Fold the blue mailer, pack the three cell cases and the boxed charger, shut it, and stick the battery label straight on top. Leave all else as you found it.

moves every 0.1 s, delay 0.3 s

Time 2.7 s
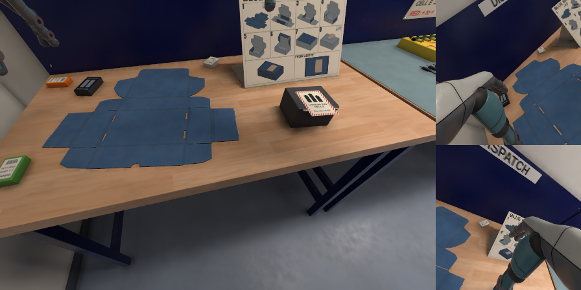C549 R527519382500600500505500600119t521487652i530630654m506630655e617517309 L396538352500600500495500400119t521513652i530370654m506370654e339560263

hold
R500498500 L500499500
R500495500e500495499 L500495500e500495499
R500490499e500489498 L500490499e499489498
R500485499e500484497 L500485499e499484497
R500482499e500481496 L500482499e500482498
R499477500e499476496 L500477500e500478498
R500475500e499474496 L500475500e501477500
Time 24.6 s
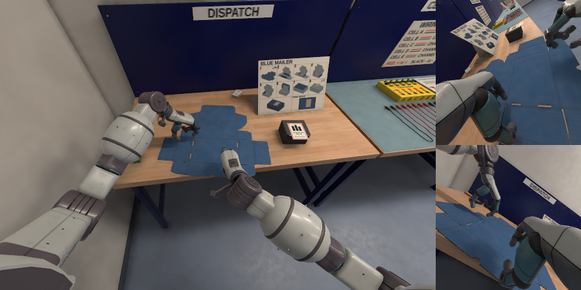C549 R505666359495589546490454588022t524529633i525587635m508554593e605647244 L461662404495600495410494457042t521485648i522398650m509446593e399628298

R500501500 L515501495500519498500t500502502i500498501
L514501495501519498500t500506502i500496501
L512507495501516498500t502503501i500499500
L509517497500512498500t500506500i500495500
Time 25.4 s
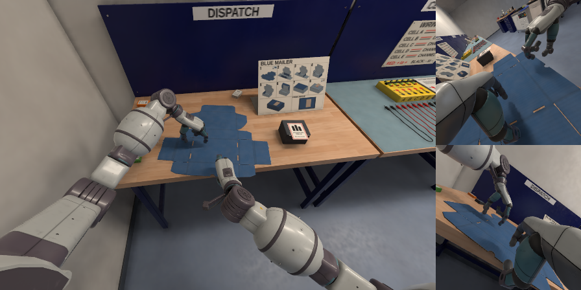C549 R503667356495588546490453588022t524529633i525587635m508554593e604648243 L472666401500600500400500505054t522492653i521392654m509446593e406626305

Lt499513499i501494500
Lt501513499i501495499
Li501494499
Li501495499
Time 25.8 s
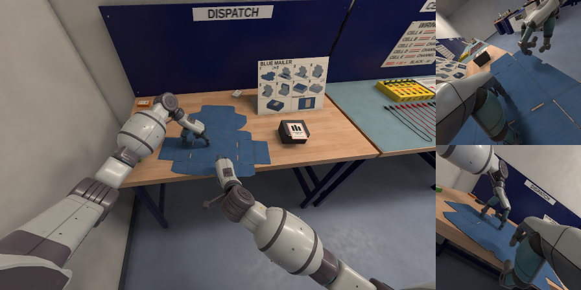C549 R503668357495588546490453588022t524529633i525587635m508554593e604648244 L472669402500600501400500506071t521504653i520380655m509446593e406626306

Lt501503499i501495499
R500498505
R499498506 Lt502501500i502498499
hold
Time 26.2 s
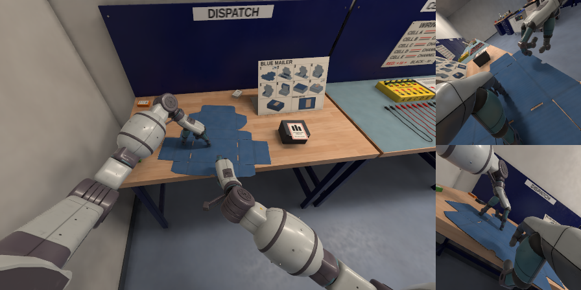C549 R503668357495589546490454588022t524529633i525587635m508554593e604648243 L472669402500600500400500506080t521511653i521375654m509446593e406626305

R500499504 Lt502500500
Lt501500500i501501500
L499514500i501503501
R500506504 L499515500t501499500i501506502
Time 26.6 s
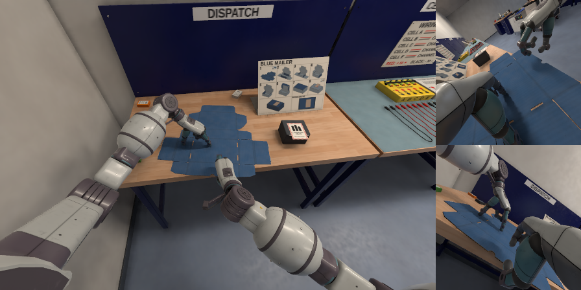C549 R503667357495589546490453588022t524529633i525587635m508554593e604648244 L472669402500600501400500506080t521510653i521374653m509446593e406626305

R500519507e501500500 L499518500t501498501i502508503
R500526511500499500500 L499519500i502511503
R500521515 Lt501497501i502512503
R500510517 Lt501496501i502513503
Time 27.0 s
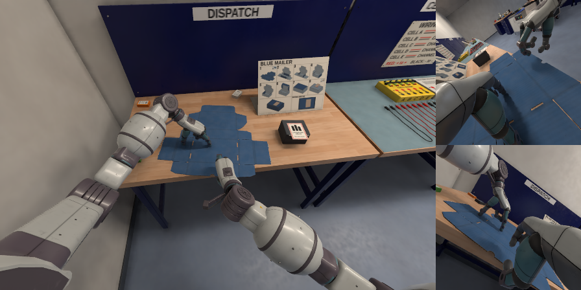C549 R503669358495588546490453588022t524529633i525587635m508554593e604648244 L472669402501600501400501506081t521511652i521375653m509446593e406626306

R500502518 Lt501495501i502514503
R501496517 Lt501493502i502515503
R501489512498500500500 Li502516503
R501483509496500500500 Lt501491502
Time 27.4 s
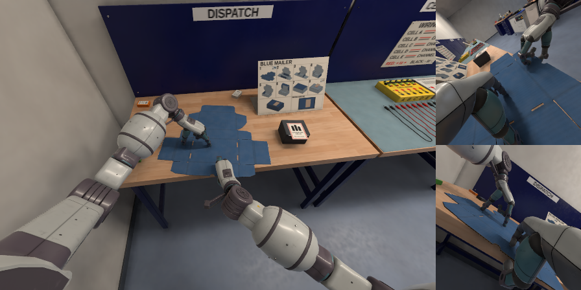C549 R503676363494588547489453588021t524529633i525587635m508554593e602648247 L473669402501600501400501506081t522512652i522377654m509446593e406626306

R500479509494500499500e502494522 Lt500490502i501516503
R500479513492500499500t500502500e500493528
R500478519491500499500e498491534 Lt501488503
R501478524489500498500t500503499e495489539
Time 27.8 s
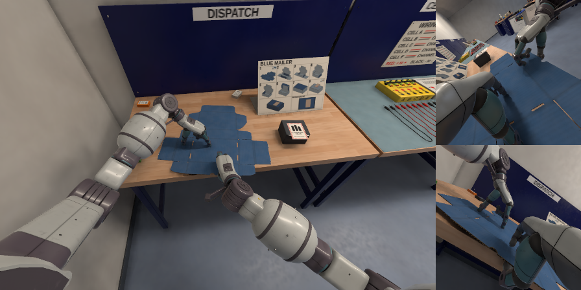C549 R504671366494590543489456589023t524528634i525587635m508554593e603647252 L473669402502600501400502506081t522513652i522377655m509446593e406626306

R501480529487500498500e492487544 Lt501487503
R501485532486499498500t500504499e490486544 Lt501486503
R501491534487499499500t500505498e490486541 Lt501485503
R501496535490499499500e490487535 L498520500
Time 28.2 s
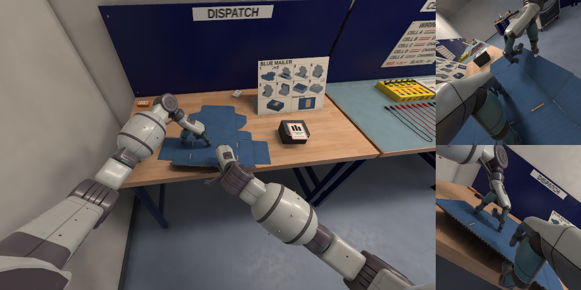C549 R504663372496595532488468594023t525527634i525587635m508554593e601643266 L473669402501600501400501506081t521512652i521377655m509446593e406626306

R501502536494499499500e491490528 Lt501484503
R501509534497499500500t499506498e492493520
R501517530498499500500t499506498 Lt501483503
R501520525 Lt501483504
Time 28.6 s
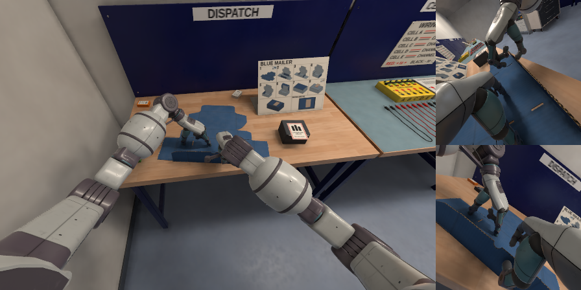C549 R505660384498599517486483598023t525527634i525587635m508554593e597638280 L473669402501600501400501506080t522512652i521376654m509446593e406626306

R501520520500499500500 Lt501482504
R501522516501499500500 Li505517504
R501521513502500500500 Lt501481504
R501510511t502503503 Li507515503
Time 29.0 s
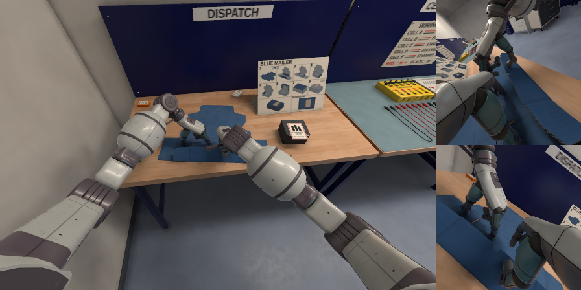C549 R505664393498599514485485598021t523529631i525587635m508554593e595637285 L472669403501600501400501505079t521511653i518377654m509446593e406626306

R501488511 Li507515503
R502469510t502502505e505490512 Lt504481503i508515503
R505460503500498500500t501502503 Li508515504
R514466491498496500500
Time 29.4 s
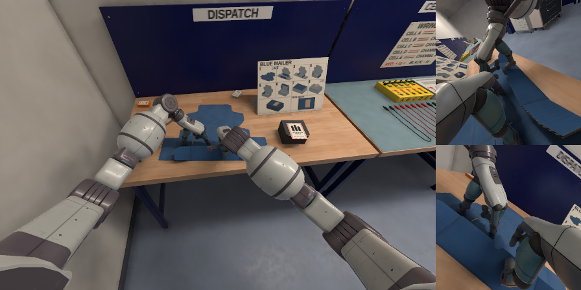C549 R505665395498599516485484598020t523530630i525587635m508554593e595637286 L472669403501600502400501504078t519510653i518378654m509446593e406627306

R526482477496494499500t500498501 Lt500481503
R536494470495492499500t500497499
R540502466494490499500 Lt500481503
R540504465494490499500
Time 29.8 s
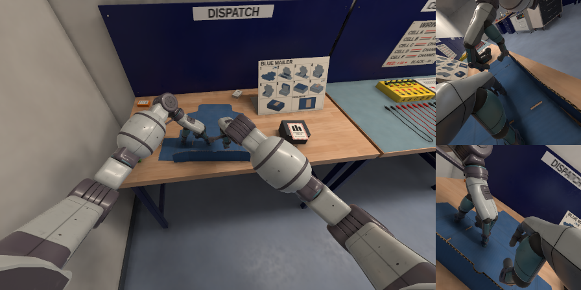C549 R509651392497599515481485597018t525532634i525587635m508554593e603632286 L472669403501600501400501504078t523509653i522378655m509446593e406626305

R538506466494491499500 Lt499480503
R531515471494493499500e538484474
R520530482496495499500 Li504515503
R510535492 Lt499480503
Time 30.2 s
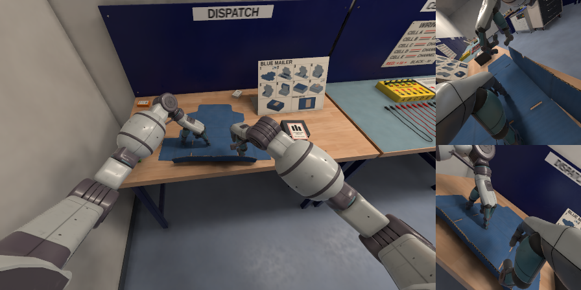C549 R525651377498600508468492595021t525529633i525587635m508554593e621626274 L472669403501600501400501504077t523509653i522378655m509446593e406626305

R504522499498499500500
R501507502 Lt499479503
hold
hold
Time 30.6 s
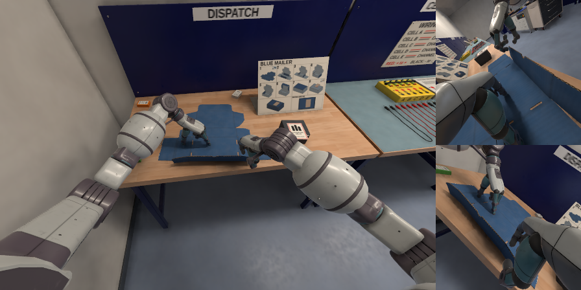C549 R532660370499600504463496593021t525529633i525587635m508554593e627625268 L472669403501600501400501504077t522509653i522378655m509446593e406626305

hold
hold
R500504502 Lt498479503
R500505501
hold
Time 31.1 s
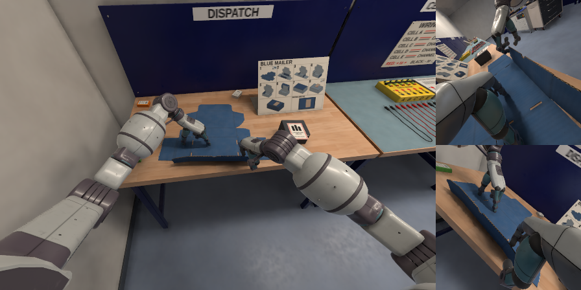C549 R533661370499600503463496593021t525529633i525587635m508554593e627625268 L472669403501600501400501504077t522509653i522378655m509446593e406626305

hold
Lt498478503
hold
R501505506500499500500
R506513516500494500500
R509516525500489500500
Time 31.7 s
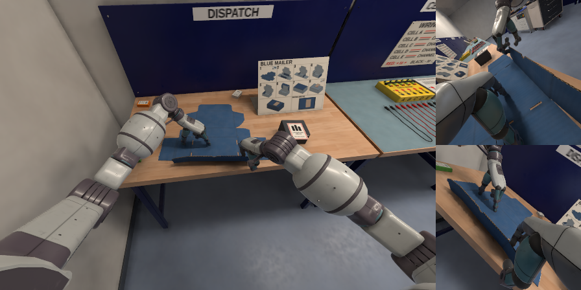C549 R533662369499600503463497593021t525529633i525587635m508554593e627625267 L472669403501600501400501504077t522509653i522378655m509446593e406626305

R508508531500485500500
R503498531500483501500
R499495528500485501500 Li504515503
R497499523499488501500t499500500
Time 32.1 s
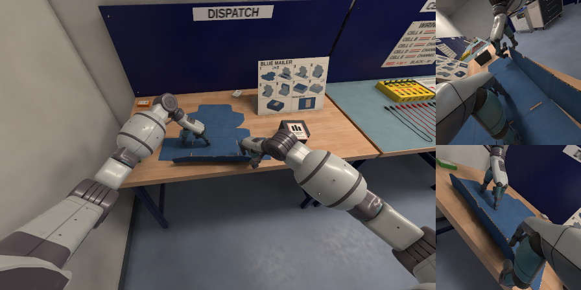C549 R535666377499600503450497587021t525529633i525587635m508554593e628621272 L472669403501600501400501504077t521509653i522378655m509446593e406626305

R495500520499489500500
R495500520500489500500
R492500517500489500500
R490502514499489501500
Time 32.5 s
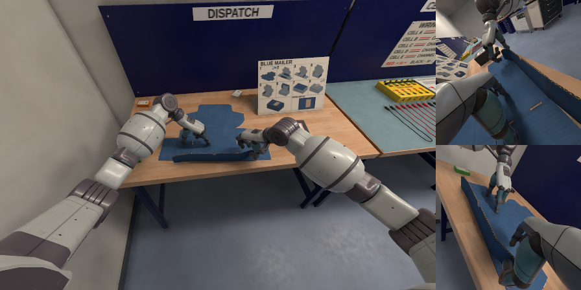C549 R534664386498600503435497576022t525529633i525587635m508554593e627617281 L472669403501600501400501504076t521509653i521378655m509446593e406626305

R488502513499489500500
R488502513500490500500t499501500
R486503510500489500500
R485505508500489500500
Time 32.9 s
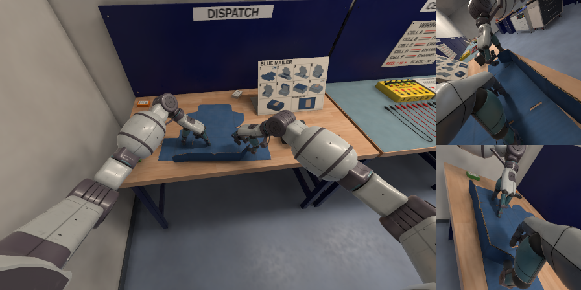C549 R530664392498600502423497564022t524529633i525587635m508554593e623615288 L472669403501600501400501504076t521509653i521378655m509446593e406626305

R484506507499489500500 Lt498479503
R483506506499489500500
R484506504500489500500 Lt498480503i504515503
R483507501500490500500
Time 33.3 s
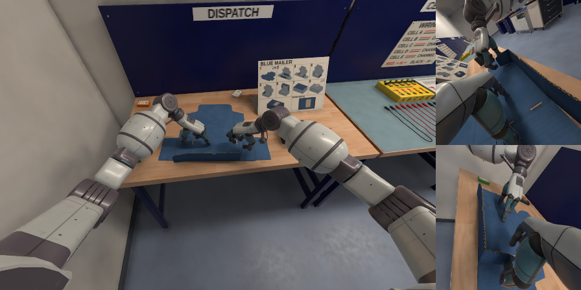C549 R524665395497600502414497551021t523529633i525587635m508554593e618614294 L472669403501600501400501504076t521509653i521378655m509446593e406626305

R483506500499490500500t501501500
R482506498499488500500 Lt498481503
R478507493500484500500
R476510487500483500500
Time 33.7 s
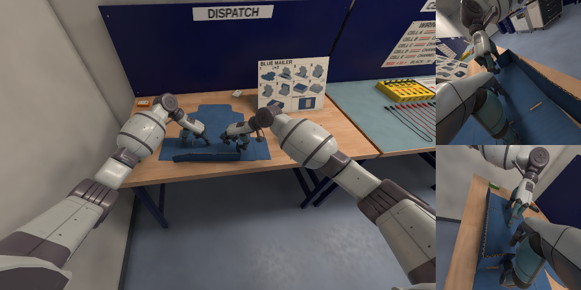C549 R518666395497600502407497538021t523529633i525587635m508554593e613614299 L472669403501600501400501504076t521508653i521378655m509446593e406626305

R477508484499486500500
R488504489
R506496506499505500500t501500499
R523488520499515501500 Lt499481503
